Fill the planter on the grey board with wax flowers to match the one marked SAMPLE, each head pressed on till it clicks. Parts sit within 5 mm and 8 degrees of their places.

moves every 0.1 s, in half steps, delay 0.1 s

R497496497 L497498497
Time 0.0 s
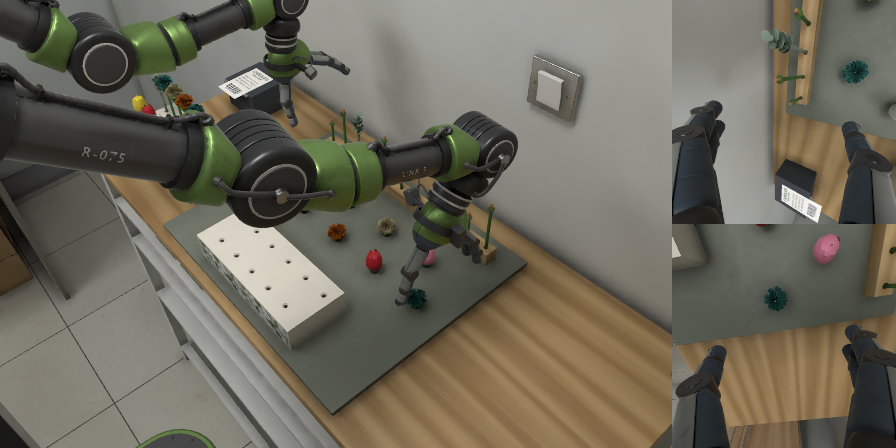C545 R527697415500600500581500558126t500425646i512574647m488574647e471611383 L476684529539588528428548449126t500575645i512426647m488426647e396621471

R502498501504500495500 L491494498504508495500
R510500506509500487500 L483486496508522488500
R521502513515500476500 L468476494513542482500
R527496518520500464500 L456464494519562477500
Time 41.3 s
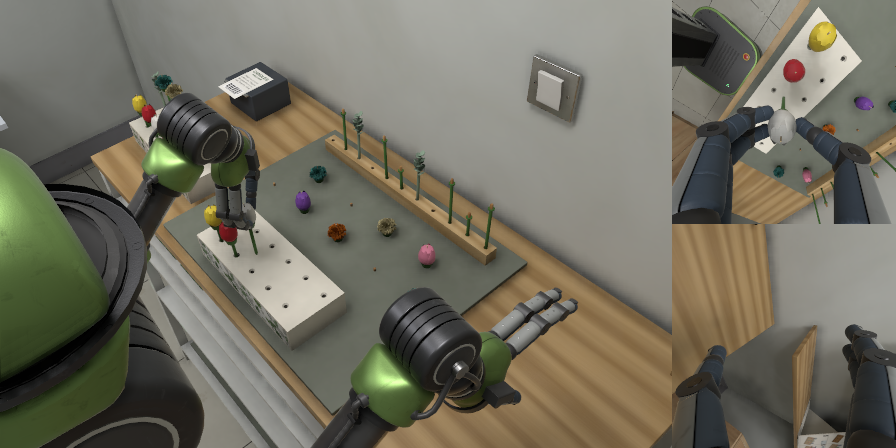C545 R549671360573547550534412533126t500425646i512574647m488574647e455677297 L449680436500600501528499596022t500519645i512481646m488479646e385677382

hold
hold
hold
hold
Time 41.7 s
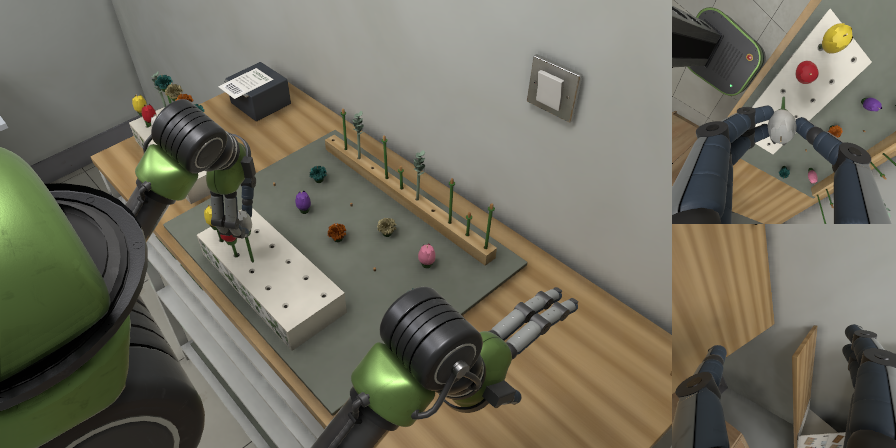C545 R549671360573547550534412533126t500425646i512574647m488574647e455677297 L448680435500600500528500596022t500519645i512481646m488479646e385677382

L491508497
L487518499
L487528499
L491532497
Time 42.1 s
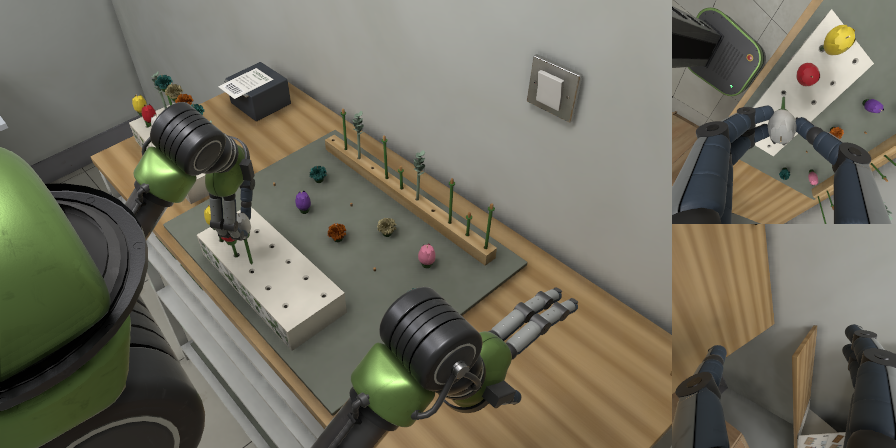C545 R549671360573547550534412533126t500425646i512574647m488574647e455677297 L447683435500600500528500596022t500519645i512481646m488479646e382676381

L496536499
L497542497
L497554500
L497562500t500490497i500508498m500509498
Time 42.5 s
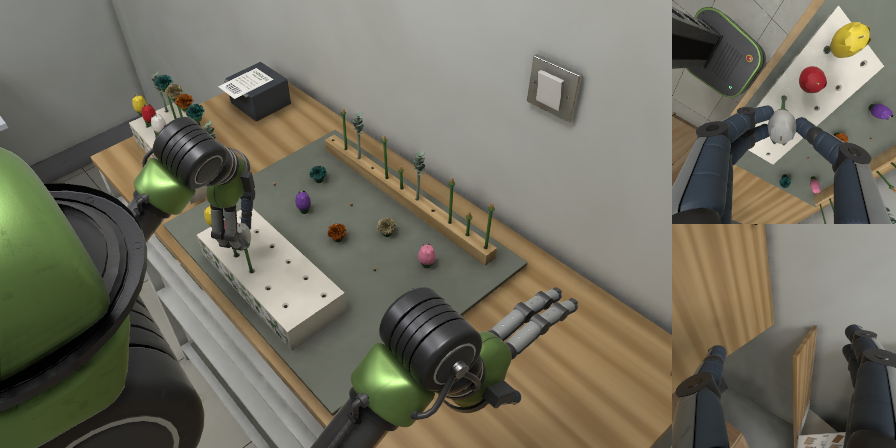C545 R549671360573547550534412533126t500425646i512574647m488574647e455677297 L447689435500600500528500596022t500519645i512481646m488479646e378676378

L497550500t500496499i500503499m500503499
L497532500t500501500i500499500m500499500
Lt500502500i500498500m500498500
Lt500503500i500497500m500497500
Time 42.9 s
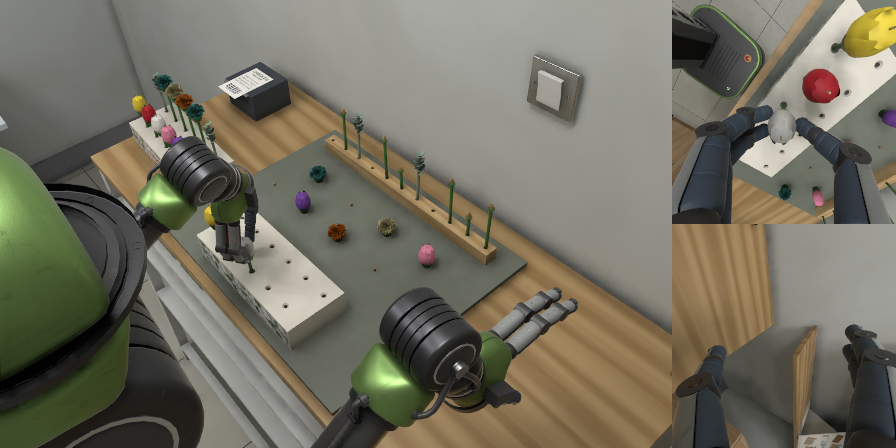C545 R549671360573547550534412533126t500425646i512574647m488574647e455677297 L447696435500600500528500596026t500521645i512479646m488478646e375675376

Lt500504500i500496500m500496500
L499500499t500509500i500492500m500492500
Lm500495500
hold
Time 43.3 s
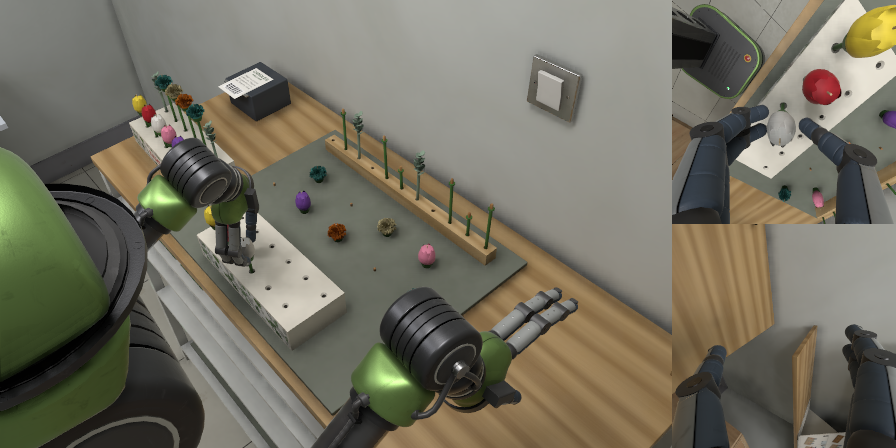C545 R549671360573547550534412533126t500425646i512574647m488574647e455677297 L447696435500600500528500596040t500529645i512472646m488471647e375675376

Lm500499500
L499488499
L499472499
L504444498
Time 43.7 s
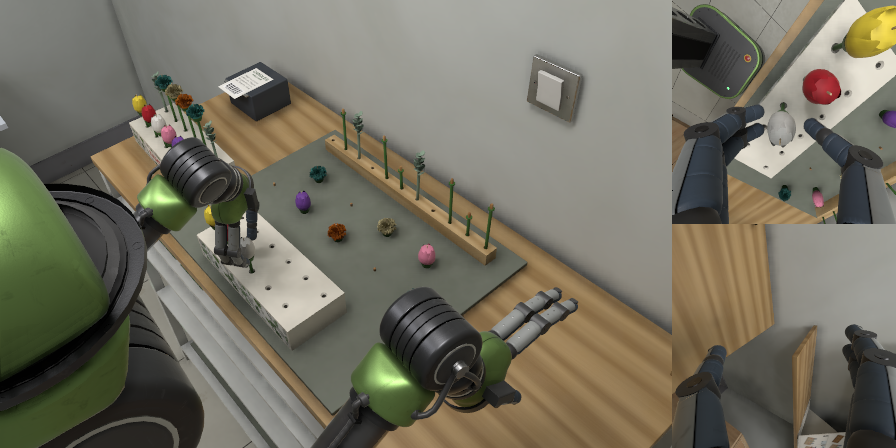C545 R549671360573547550534412533126t500425646i512574647m488574647e455677297 L447695435500600500528500596043t500531645i512470646m488471647e376675376

L511418500
L538412503
L572428508
L604462513
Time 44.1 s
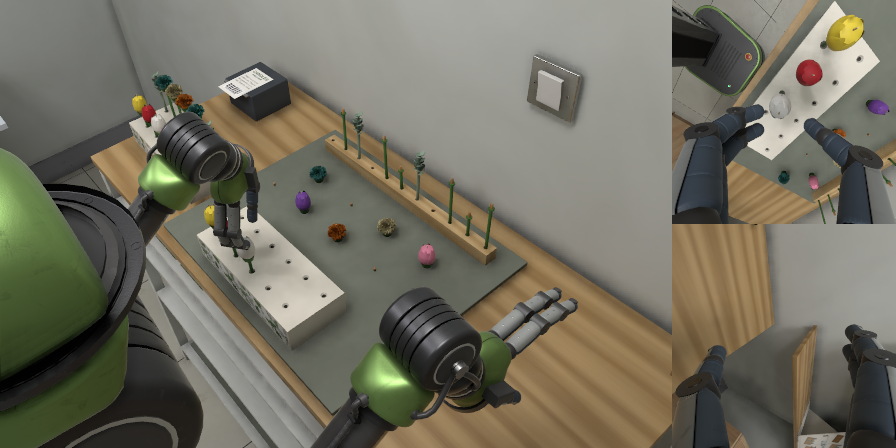C545 R549671360573547550534412533126t500425646i512574647m488574647e455677297 L452683436500600500528500596043t500531645i512470646m488471647e386677383

L622498514
L628526517
L629542515
L629550515
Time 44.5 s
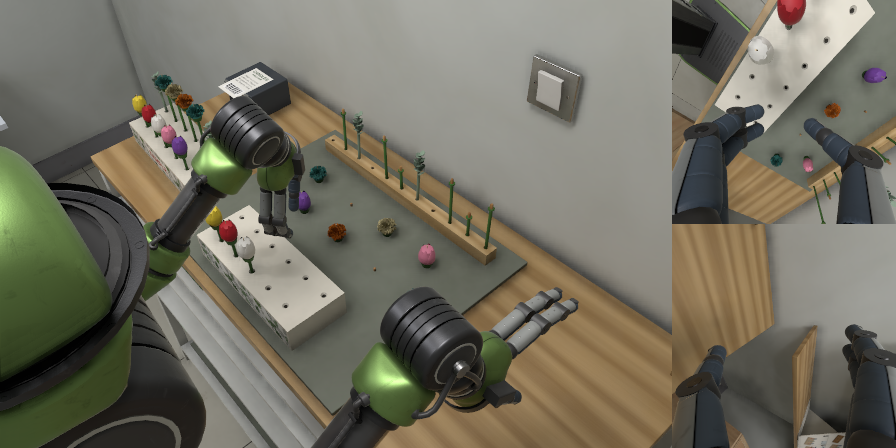C545 R549671360573547550534412533126t500425646i512574647m488574647e455677297 L472684438499600500528500596043t500531645i512470646m488471647e402675391

L626554515
L626556515
L628556517
L628556517
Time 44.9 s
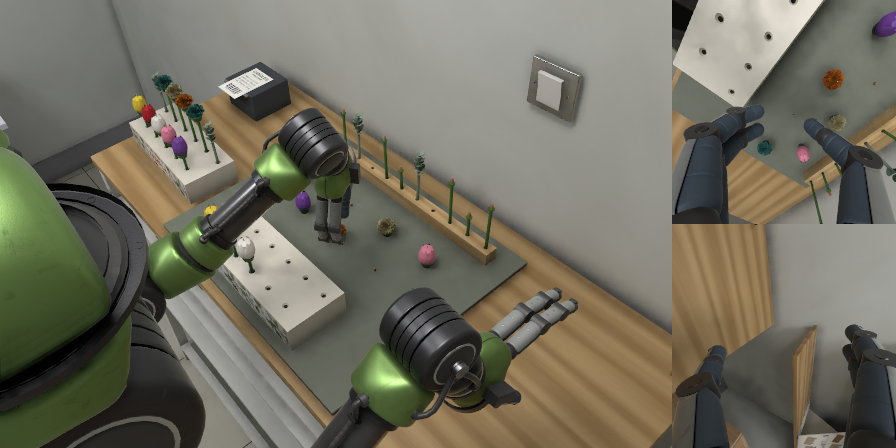C545 R549671360573547550534412533126t500425646i512574647m488574647e455677297 L493693441499600500528500596043t500531645i512470646m488471647e415672395

L628556517
L626556515
L623554516
L608548514
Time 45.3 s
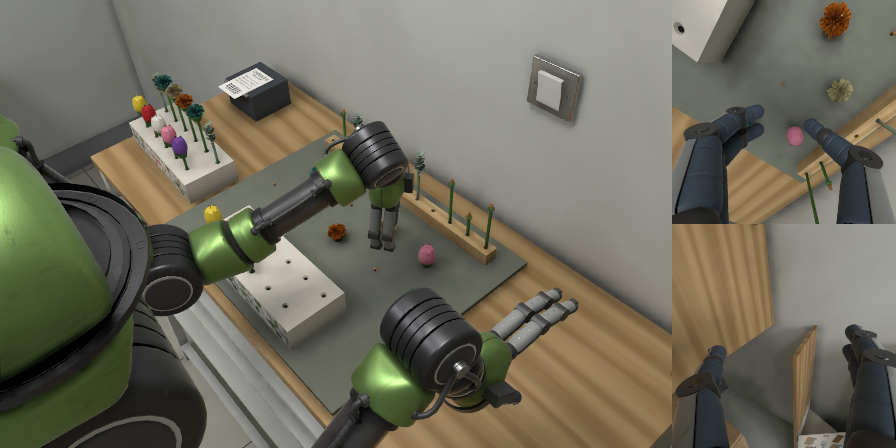C545 R549671360573547550534412533126t500425646i512574647m488574647e455677297 L513702444499600500528500596043t500531645i512470646m488471647e430666399

L584538511
L555526506
hold
L510504501
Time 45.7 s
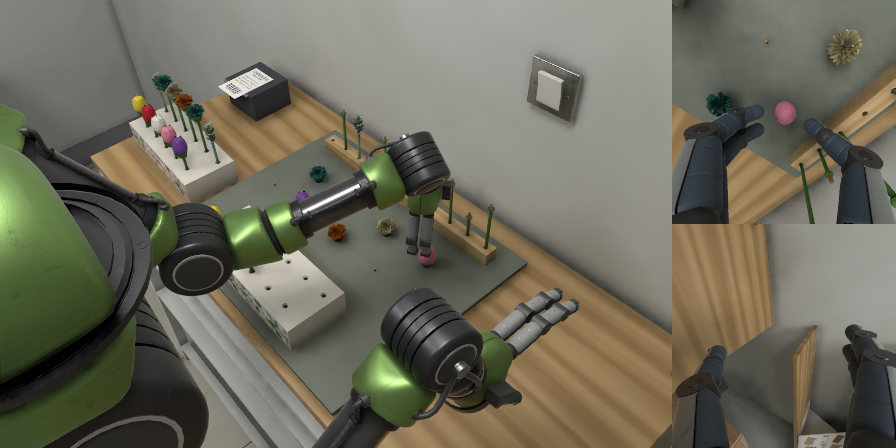C545 R549671360573547550534412533126t500425646i512574647m488574647e455677297 L525708445499600500528500596043t500531645i512470646m488471647e439660401

hold
hold
hold
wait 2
L497500500
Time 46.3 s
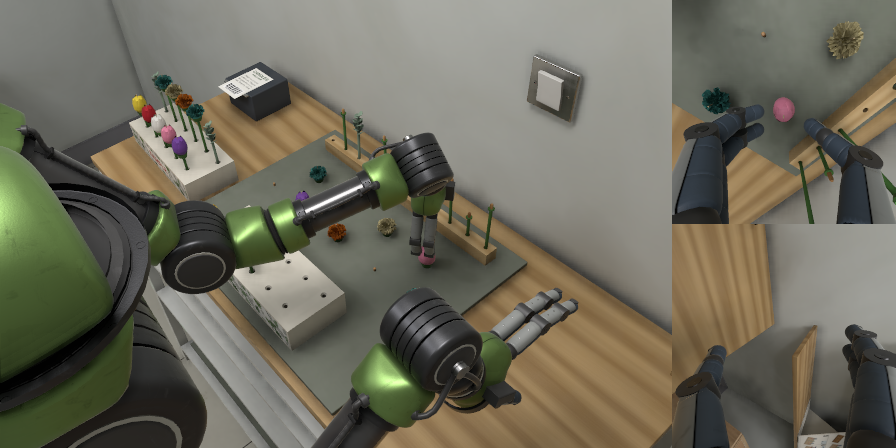C545 R549671360573547550534412533126t500425646i512574647m488574647e455677297 L526708445500600500528500596043t500531645i512470646m488471647e439660401

L496500502
hold
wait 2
L500512500
L500528500
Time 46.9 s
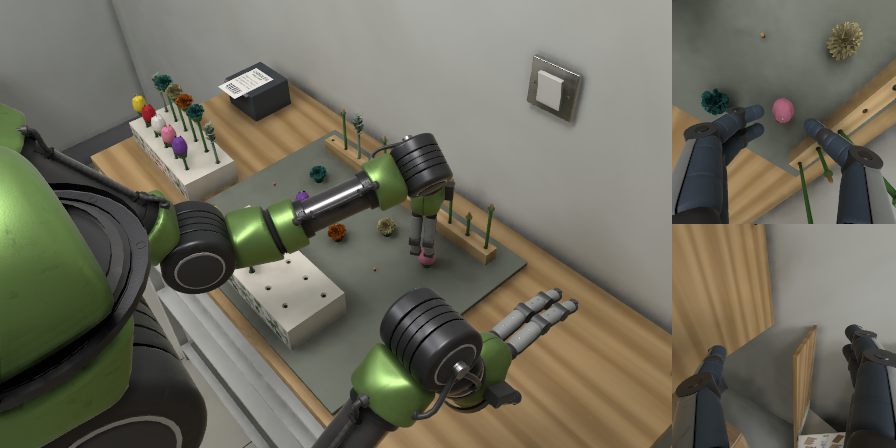C545 R549671360573547550534412533126t500425646i512574647m488574647e455677297 L525708445500600500528500596043t500531645i512470646m488471647e439660401

L500540500
L499544501
L497540500
L497532500t500496500i500504500m500504500
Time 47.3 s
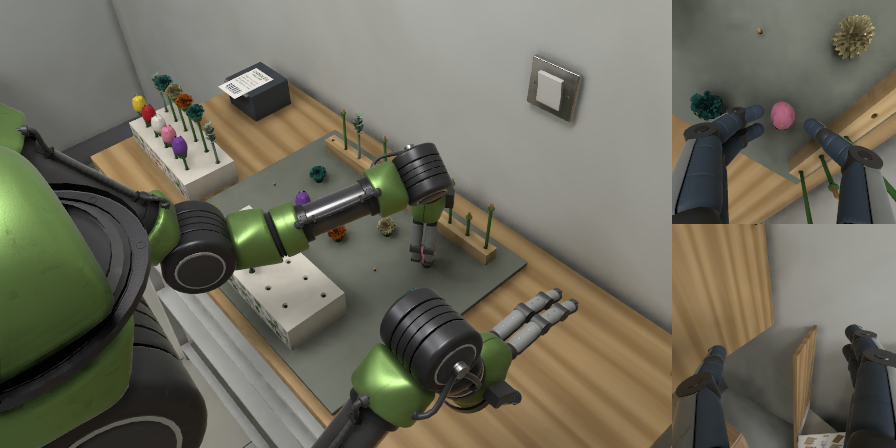C545 R549671360573547550534412533126t500425646i512574647m488574647e455677297 L526714446500600500528500596043t500531645i512470646m488471647e439660401

L497522500t500495500m500505500
L497514500i500504500m500505500
Lt500495500i500504500m500505500
Lt500495500i500504500m500505500
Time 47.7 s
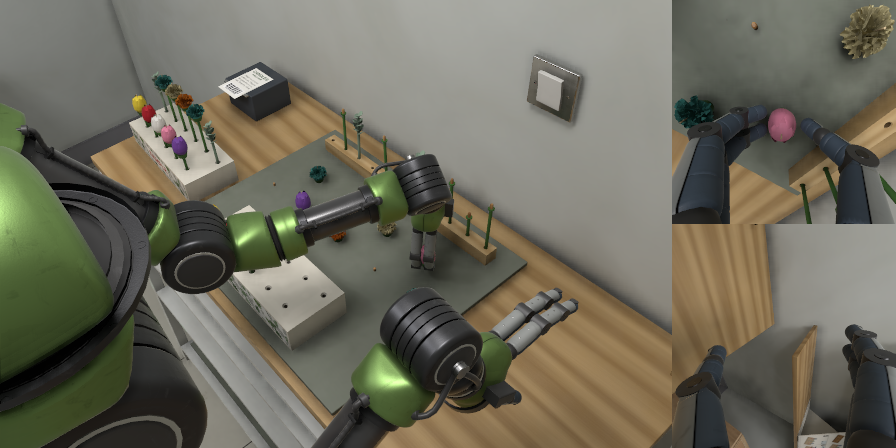C545 R549671360573547550534412533126t500425646i512574647m488574647e455677297 L526718446500600500528500596035t500526645i512474646m488475647e439660401

Li500504500m500505500
Lt500496500i500504500m500505500
L499498499t500495500i500504500m500501500
Lt500501500i500504500
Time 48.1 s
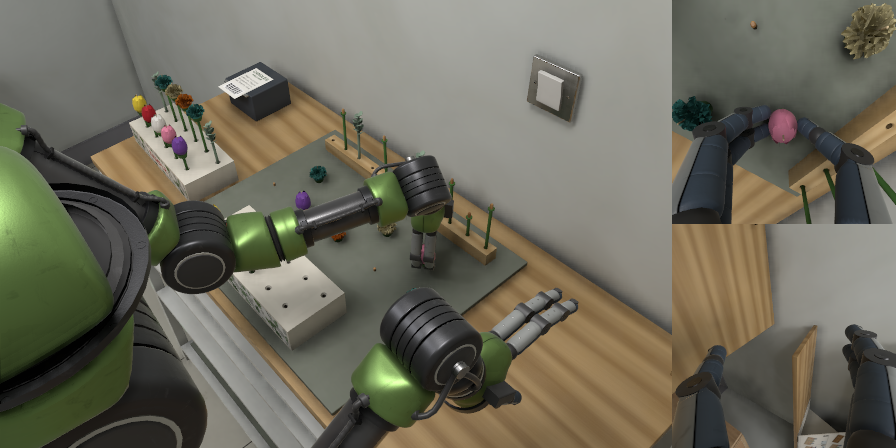C545 R549671360573547550534412533126t500425646i512574647m488574647e455677297 L526718446500600500528500596026t500522645i512478646m488479647e439660401

Lt500499500i500501500m500502499
L499496499t500494498i500504499m500507498
L497480500t500487496i500507498m500511497
L500456500t500484494i500510496m500513496
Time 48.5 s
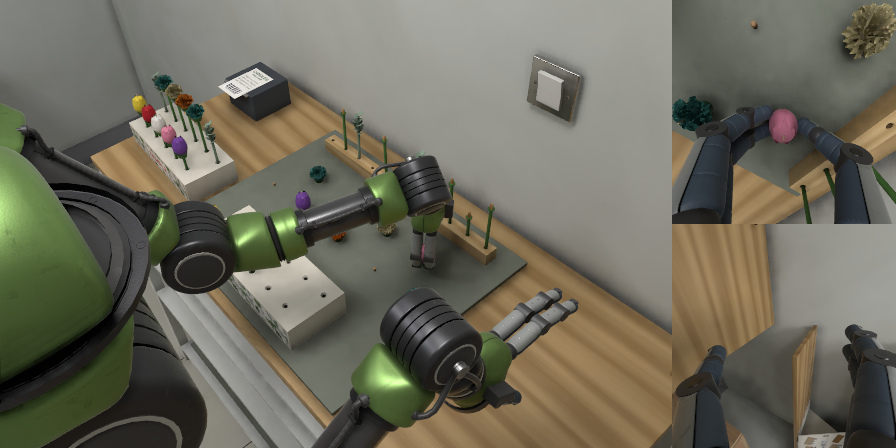C545 R549671360573547550534412533126t500425646i512574647m488574647e455677297 L526718446500600500528500596025t500521645i512479647m488480647e439660401

L504424504i500511496
L516398510m500513496
L536384520
L556386531
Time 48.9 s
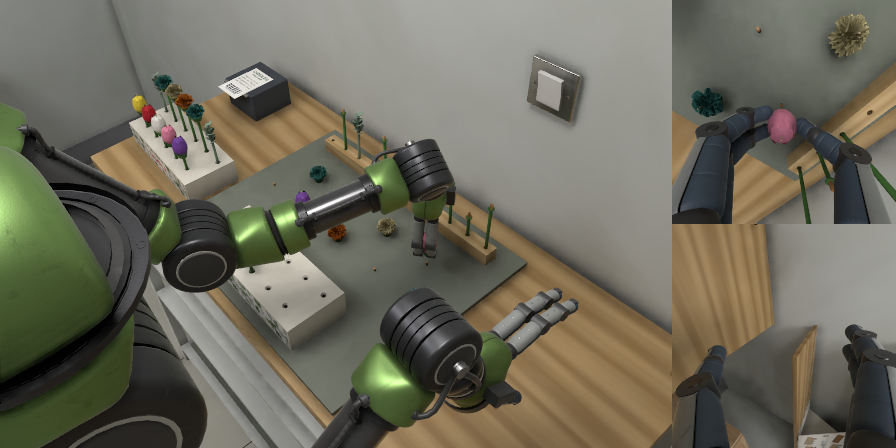C545 R549671360573547550534412533126t500425646i512574647m488574647e455677297 L527706447500600500528500596022t500520645i512480646m488480647e442658402

L576400542
L585420548
L576446542
L556470531
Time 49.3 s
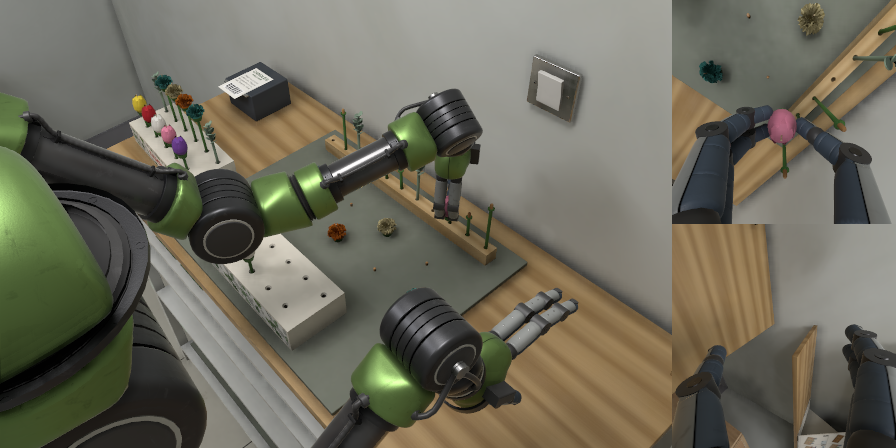C545 R549671360573547550534412533126t500425646i512574647m488574647e455677297 L539691453500600500528500596022t500520645i512480646m488480647e455644408

L532486519
hold
hold
hold
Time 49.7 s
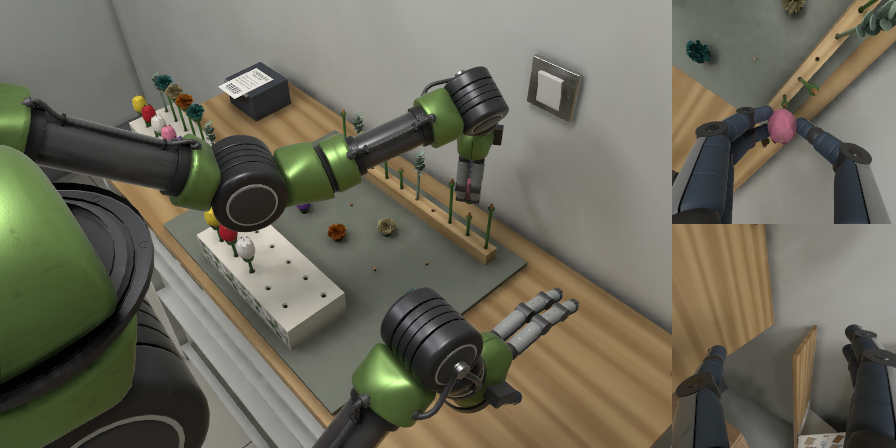C545 R549671360573547550534412533126t500425646i512574647m488574647e455677297 L545689456500600500528500596022t500520645i512480646m488480647e459639410

L497500500
hold
hold
hold
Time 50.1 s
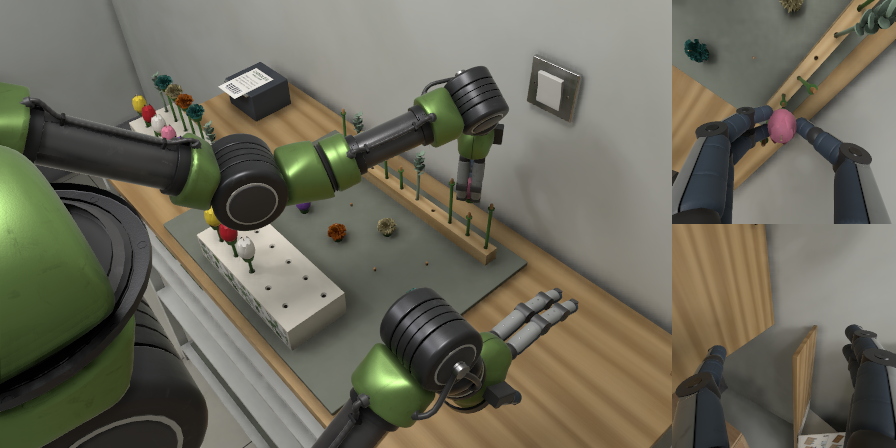C545 R549671360573547550534412533126t500425646i512574647m488574647e455677297 L545689457500600500528500596022t500520645i512480646m488480647e459639410

hold
L497510500
L499524501
L499534501
L500538500
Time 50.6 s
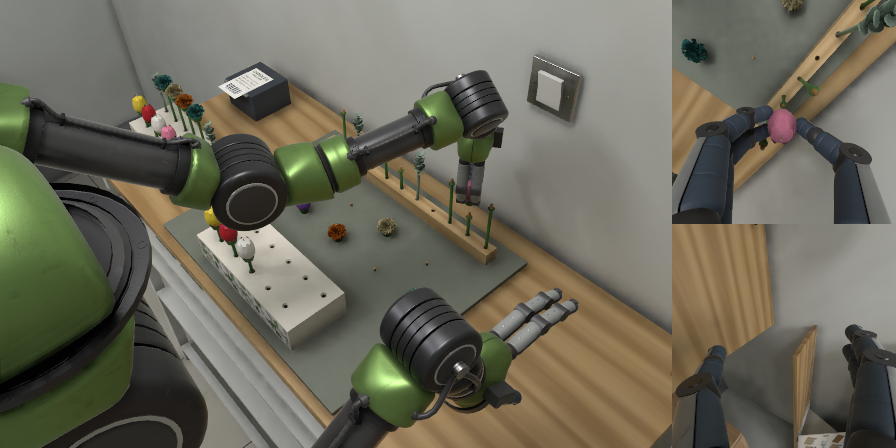C545 R549671360573547550534412533126t500425646i512574647m488574647e455677297 L545692457500600500528500596022t500520645i512480646m488480647e459639410

L497536500
L496534499
L496530499
L496530499
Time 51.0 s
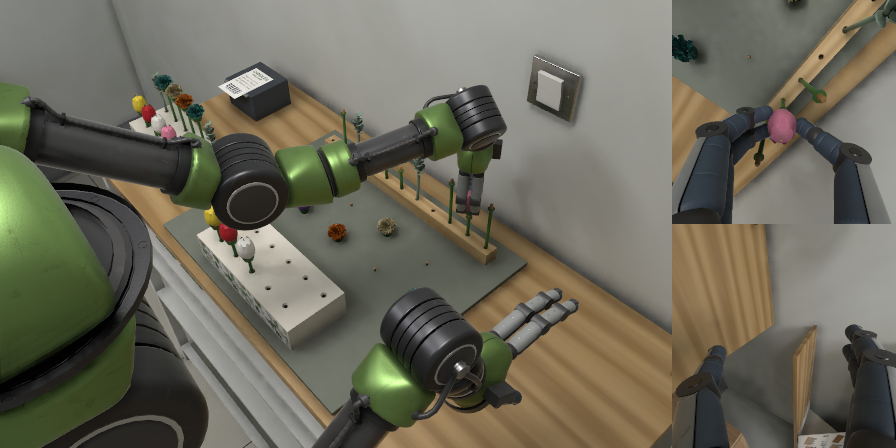C545 R549671360573547550534412533126t500425646i512574647m488574647e455677297 L545698457500600500528500596022t500520645i512480646m488480647e459639410

L496520499
hold
hold
hold
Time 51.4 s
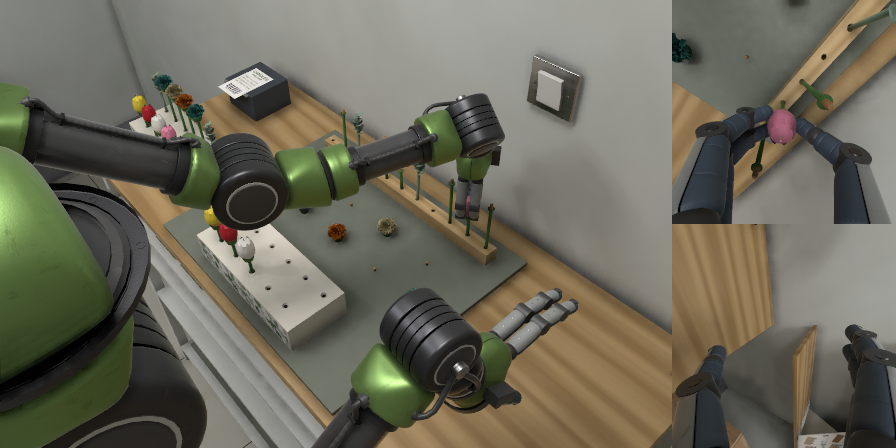C545 R549671359573547550534412533126t500425646i512574647m488574647e455677297 L545700457500600500528500596022t500519644i512480646m488480647e459639410

hold
L497486500
L496466499
L494440497t500487496i500512496
L486420495
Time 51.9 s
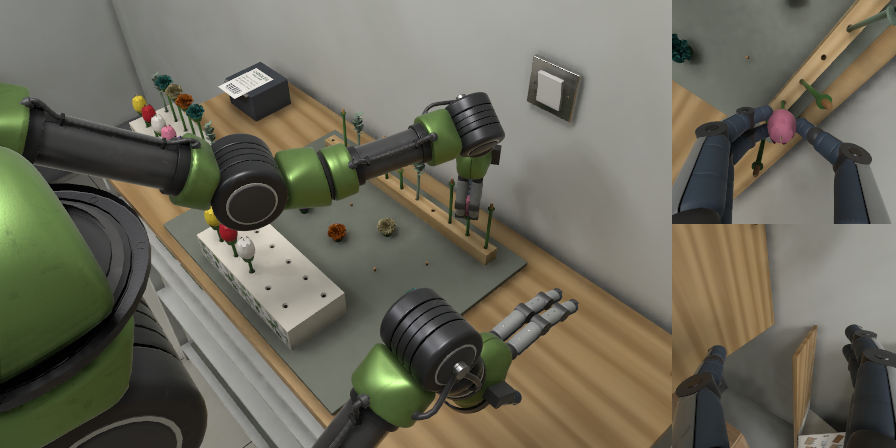C545 R549671360573547550534412533126t500425646i512574647m488574647e455677297 L545698457500600500528500596022t500519645i512480646m488480647e459640410

L456418483
L422426472
L392446460
L374464455
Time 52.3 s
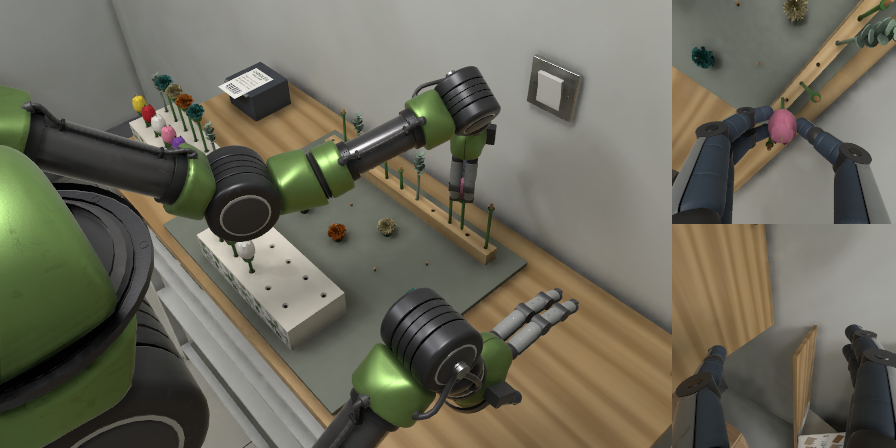C545 R549671360573547550534412533126t500425646i512574647m488574647e455677297 L538685454500600501528499596022t500520645i512480646m488480647e451649407

L366480452
L362490451
L362494451
L362496451
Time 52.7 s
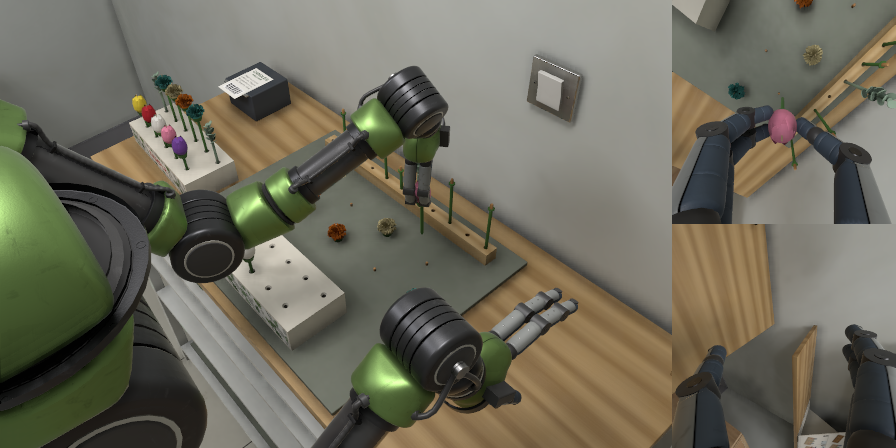C545 R549671360573547550534412533126t500425646i512574647m488574647e455677297 L518682447501600501528499596022t500520645i512480646m488480647e436662401

L362496451
L362496451
L362496451
L363496449
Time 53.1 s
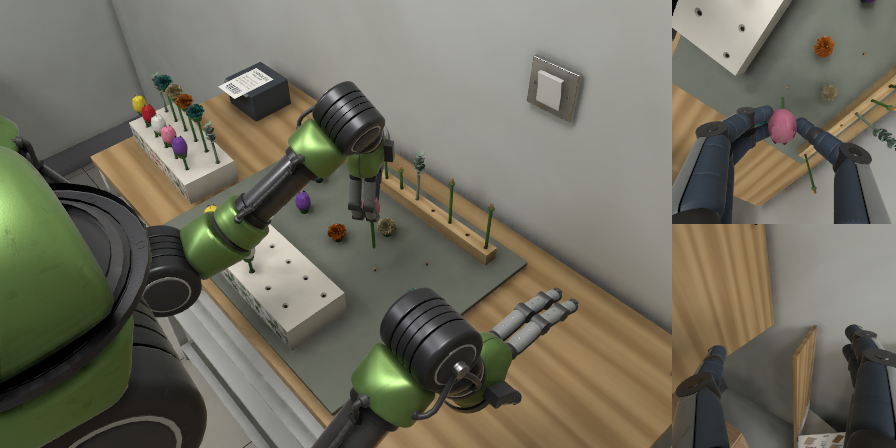C545 R549671360573547550534412533126t500425646i512574647m488574647e455677297 L496681439501600501528499596022t500520645i512480646m488480647e419671395

L363496449
L363496449
L366496452
L373496453
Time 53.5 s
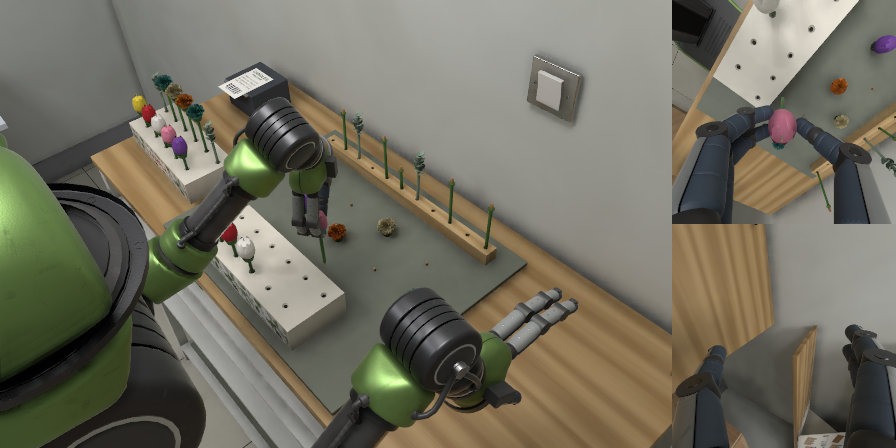C545 R549671360573547550534412533126t500425646i512574647m488574647e455677297 L474681431501600500528499596022t500520645i512480646m488480647e401676389

L394496463
L420498471
L453498483
hold
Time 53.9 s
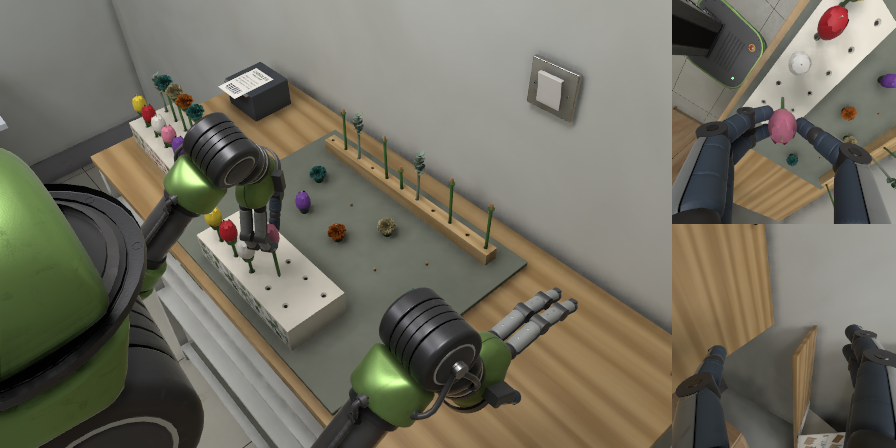C545 R549671360573547550534412533126t500425646i512574647m488574647e455677297 L458680425500600500528500596022t500520645i512480646m488480647e388677384

hold
hold
hold
hold
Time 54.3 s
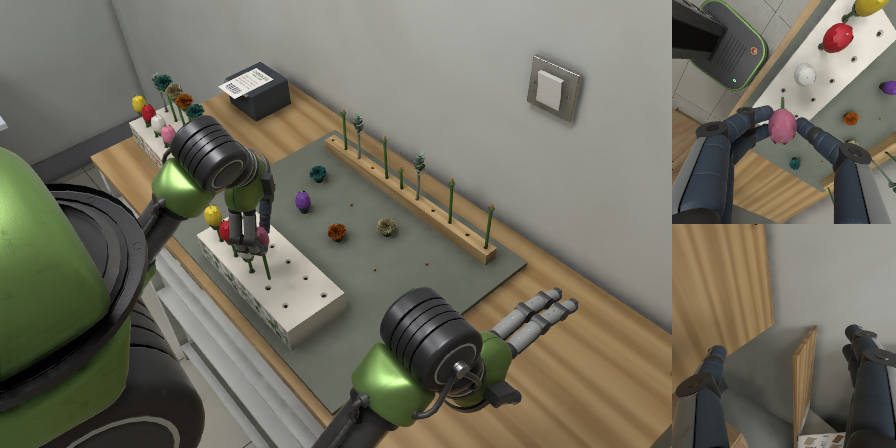C545 R549671360573547550534412533126t500425646i512574647m488574647e455677297 L457680424500600500528500596022t500520645i512480646m488480647e387677384

hold
hold
L490508502
L486518503
L485528505
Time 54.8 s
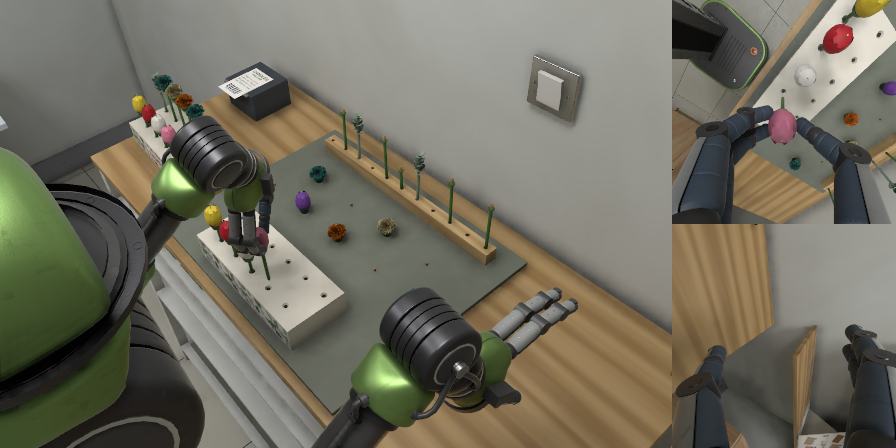C545 R549671360573547550534412533126t500425646i512574647m488574647e455677297 L456681425500600500528500596022t500520645i512480646m488480647e386677383

L490532502
L494536500
L497542497
L498554496
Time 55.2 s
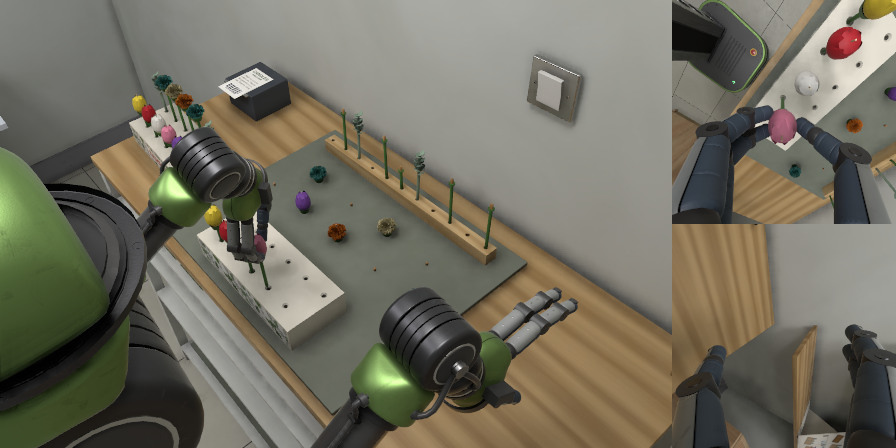C545 R549671360573547550534412533126t500425646i512574647m488574647e455677297 L455687425500600500528500596022t500520645i512480646m488480647e381676382

L498562496t500490497i500509497m500510497
L498552496t500497499i500503499m500503499
L497532497t500501500i500499500m500499500
Lt500502500i500498500m500498500
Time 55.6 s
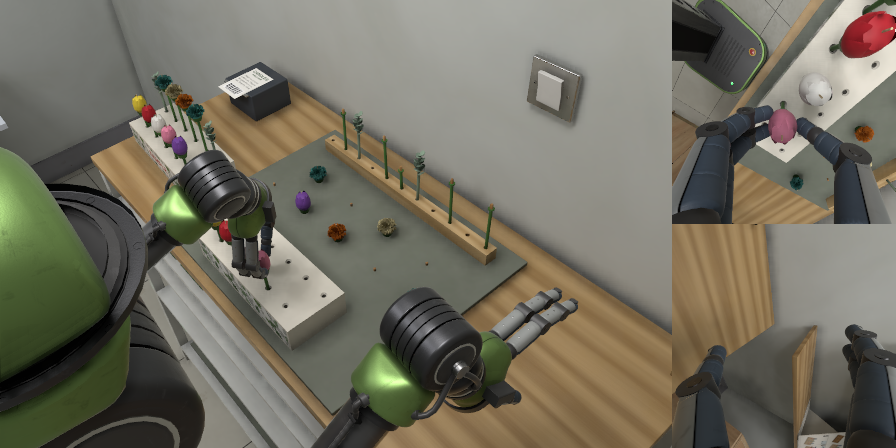C545 R549671360573547550534412533126t500425646i512574647m488574647e455677297 L455695425500600500528500596024t500521645i512480646m488480647e377676380

Lt500503500i500497500m500497500
Lt500504500i500496500m500496500
L499500499t500508500i500492500m500492500
hold
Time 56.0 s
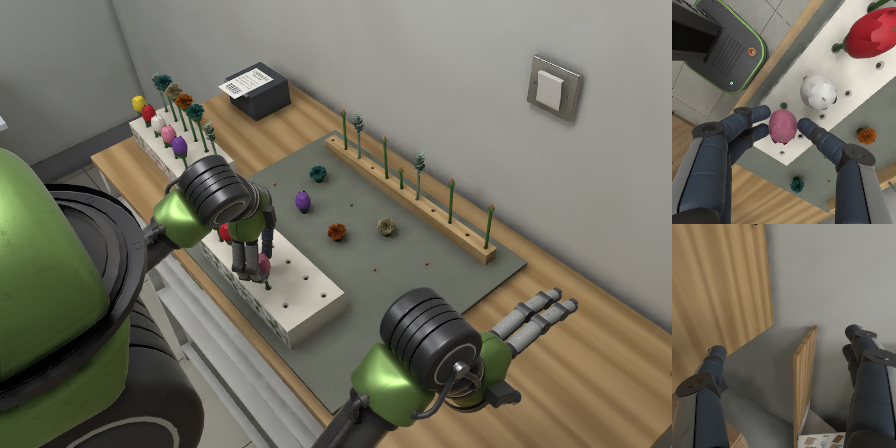C545 R549671360573547550534412533126t500425646i512574647m488574647e455677297 L455696425500600500528500596033t500526645i512475646m488475647e376676380

hold
hold
L499482499
L499462501
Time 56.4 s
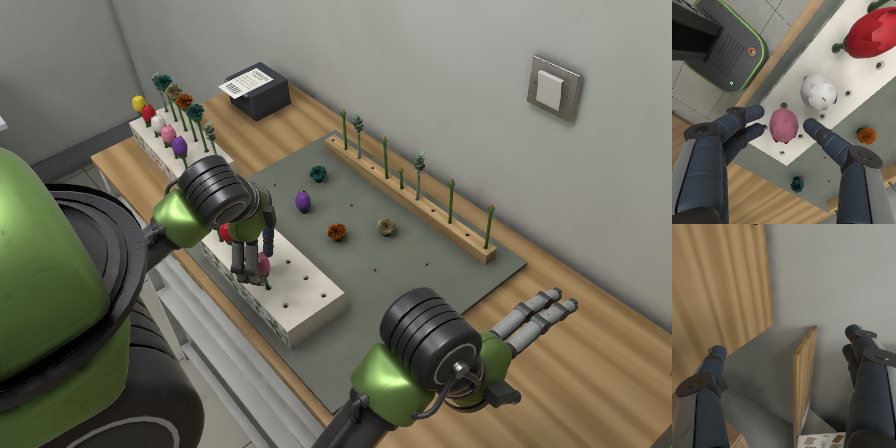C545 R549671360573547550534412533126t500425646i512574647m488574647e455677297 L455696425500600500528500596043t500530645i512470646m488470647e376676380

L502432507
L502414518
L508420549
L513442582
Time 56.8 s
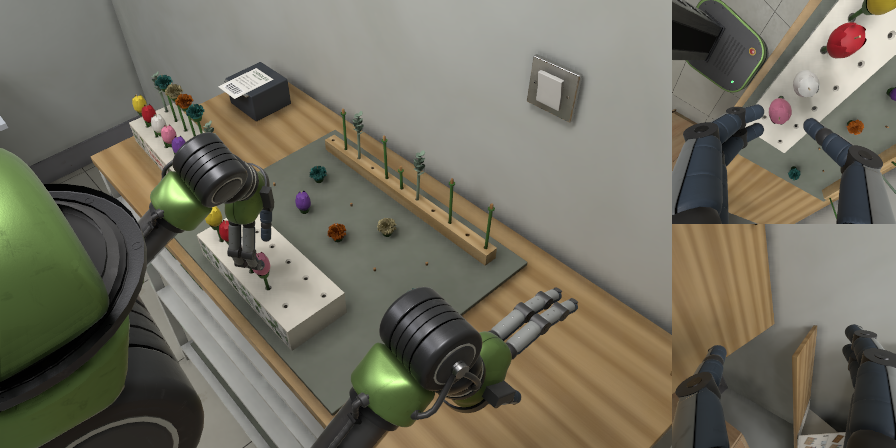C545 R549671360573547550534412533126t500425646i512574647m488574647e455677297 L455684428500600500528500596043t500530645i512470646m488470647e384677383

L518482609
L521516620
L521540623
L520552621
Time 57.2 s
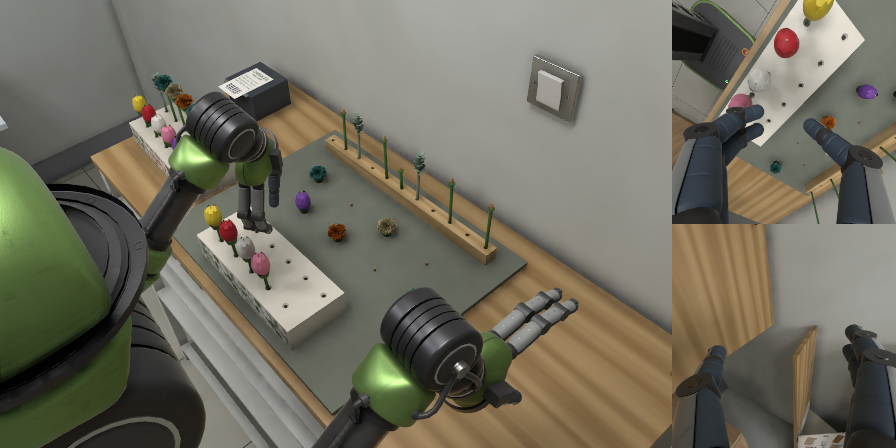C545 R549671360573547550534412533126t500425646i512574647m488574647e455677297 L459684446500600499528501596043t500530645i512470646m488470647e395676389

L518558620
L520562618
L521562620
L523564618
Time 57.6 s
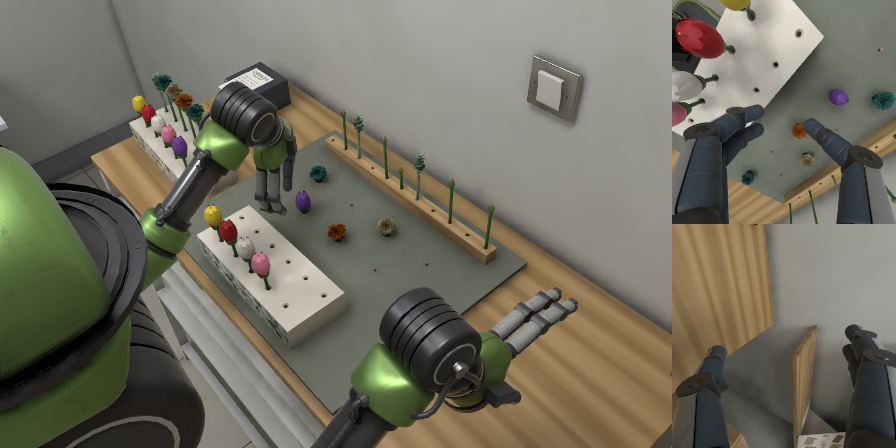C545 R549671360573547550534412533126t500425646i512574647m488574647e455677297 L463694465499600499528501596043t500530645i512470646m488470647e401675396

L521564614
L519564604
L513558582
L508548555
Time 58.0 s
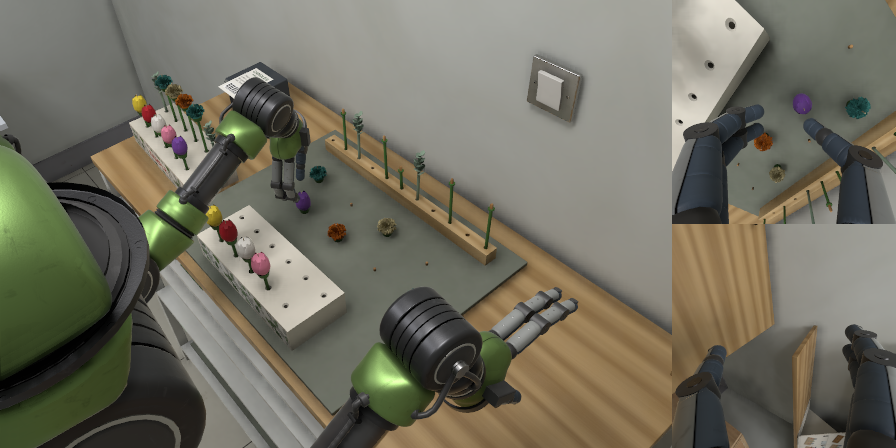C545 R549671360573547550534412533126t500425646i512574647m488574647e455677297 L466704482499600499528501596043t500530645i512470646m488470647e406673404

L505530530
hold
L500504503
hold
